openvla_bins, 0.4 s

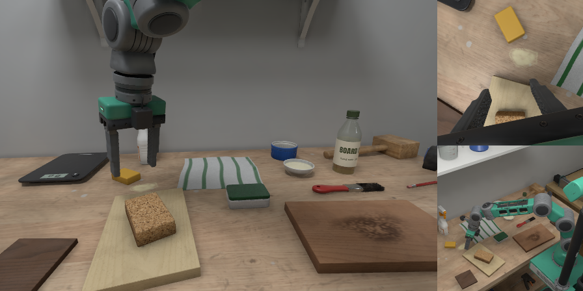R -181 41 467, -16 89 43, 73 -19 66, 68. Camera 1150, -1 -95 -30

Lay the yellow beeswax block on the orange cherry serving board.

92 114 191 141 91 127 151
